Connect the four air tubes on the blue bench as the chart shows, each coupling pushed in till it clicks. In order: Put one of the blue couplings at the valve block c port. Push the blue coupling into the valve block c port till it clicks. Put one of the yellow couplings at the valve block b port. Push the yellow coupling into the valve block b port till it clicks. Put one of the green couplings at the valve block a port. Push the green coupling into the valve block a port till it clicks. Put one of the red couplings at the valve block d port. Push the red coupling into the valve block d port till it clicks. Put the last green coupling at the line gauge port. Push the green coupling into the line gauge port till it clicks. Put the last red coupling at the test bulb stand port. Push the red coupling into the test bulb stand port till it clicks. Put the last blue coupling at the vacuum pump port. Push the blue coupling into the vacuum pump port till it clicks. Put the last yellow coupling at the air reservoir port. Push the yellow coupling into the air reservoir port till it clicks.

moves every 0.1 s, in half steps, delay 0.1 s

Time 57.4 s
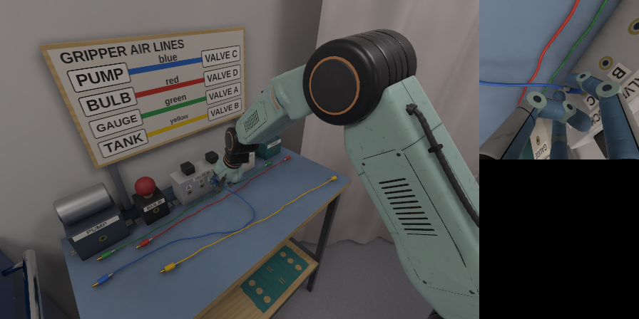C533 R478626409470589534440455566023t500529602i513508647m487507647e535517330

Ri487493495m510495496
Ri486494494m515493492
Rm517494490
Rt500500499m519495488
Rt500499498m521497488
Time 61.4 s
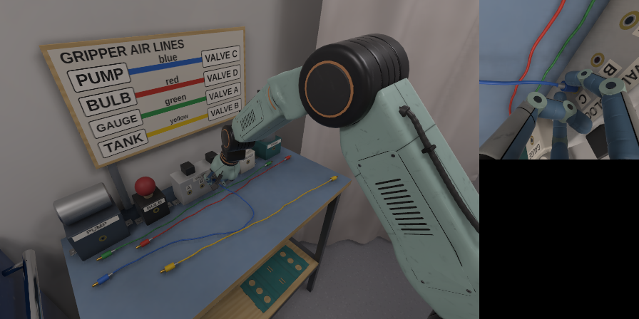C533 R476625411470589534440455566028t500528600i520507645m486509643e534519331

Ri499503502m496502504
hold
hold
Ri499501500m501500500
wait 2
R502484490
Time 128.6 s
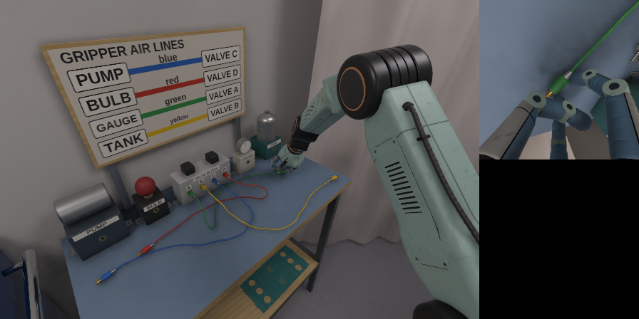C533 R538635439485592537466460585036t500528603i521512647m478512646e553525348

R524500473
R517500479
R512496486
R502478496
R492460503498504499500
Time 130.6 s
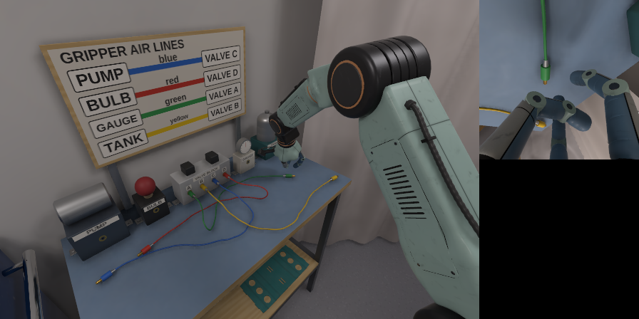C533 R541625435519592534546461579036t500528603i521512647m478512646e547521342

R497496501500536500500
R497498503500538500500
R495498502500536500500
R496496500500536500500
R497496501498536499500
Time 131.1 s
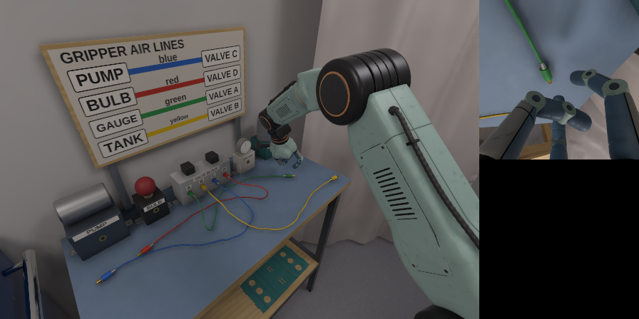C533 R540624435529592526571461559036t500528603i521512647m478512646e544525345

R497498503498536499500
R497498503501536498500
R497496501501536498500
R497496501500536500500
R495498502500536500500
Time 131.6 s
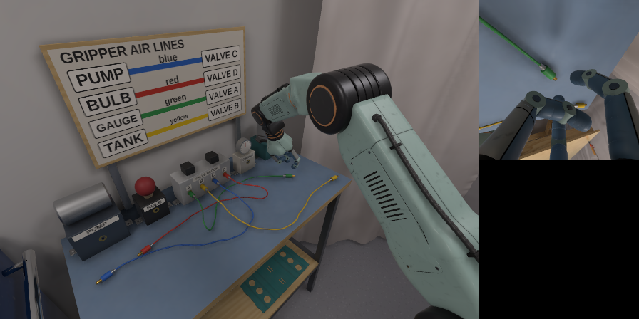C533 R539623435537592514586461532036t500528603i521512647m478512646e542531350

R497498503500534500500
R497498503500532500500
R495496502500528500500
R495498502500520500500
R495498502500516500500
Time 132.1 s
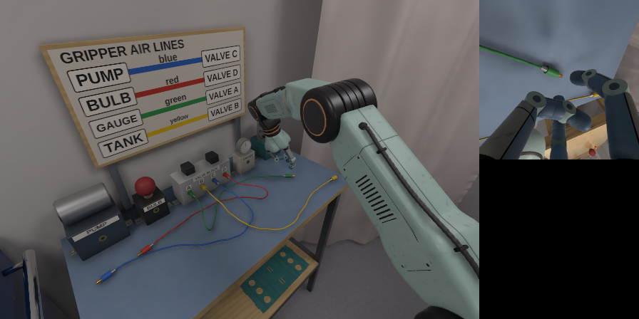C533 R538622435539592503592461505036t500528603i521512647m478512646e541539355

hold
hold
hold
R499514493500502500500
R497528486498506499500
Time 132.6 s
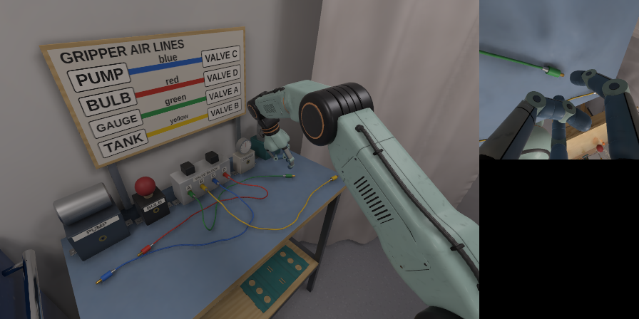C533 R538623435539592501592461500036t500528603i521512647m478512646e541541356

R496536488498506499500
R499540493500504500500
R499536497500502500500
R500528500
R500520500
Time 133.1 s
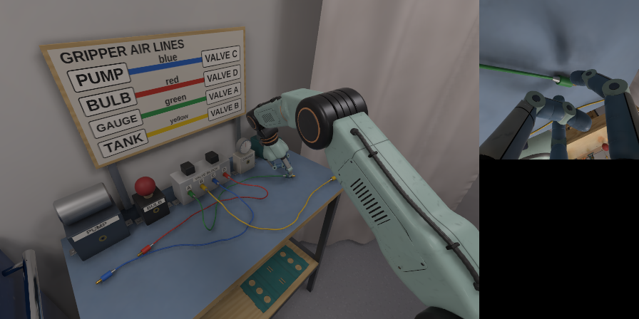C533 R537632433539592498592461497036t500528603i521512647m478512646e539543357

R500516500
R500510500
hold
hold
hold
Ri490494500m510495500
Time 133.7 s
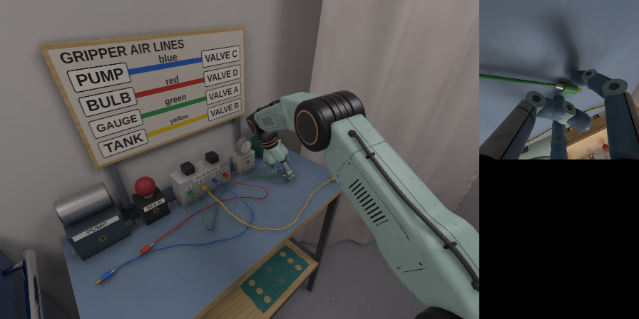C533 R537635433539592498592461497036t500528603i521512647m478512646e539545358

Ri483490491m518491491
Ri483490491m518491491
Ri483490490m517491490
Ri482494489m517493489
Ri481496489m518496489
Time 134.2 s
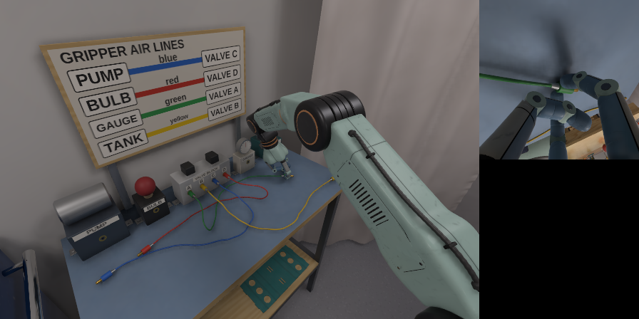C533 R537635433539592498592461497020t500528603i513502643m488503642e539545358

Ri481498489
Rt500500499i482499490m518499490
Rt500500498
hold
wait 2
R498480499
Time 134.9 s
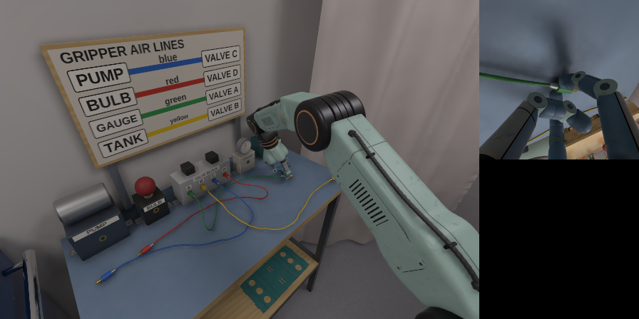C533 R537635433539592498592461497019t500528601i512502642m488502642e539545358

R496460498500498500500
R493452497500488500500
R491454496500476500500
R491464496500470500500
R490472498500466500500
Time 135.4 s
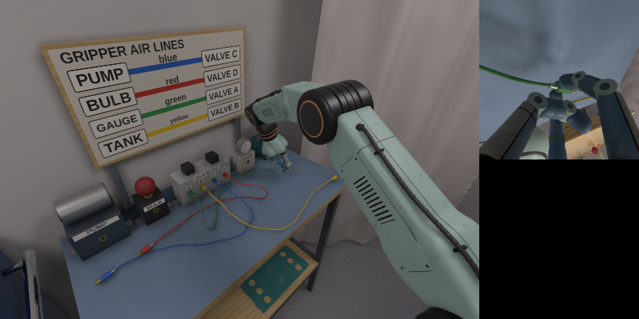C533 R536625433539592503592461508019t500528601i512502642m488502642e539539354

R492480499500462500500
R493484497500462500500
R493486497500464500500
R493486497500462500500
R493488497499462502500
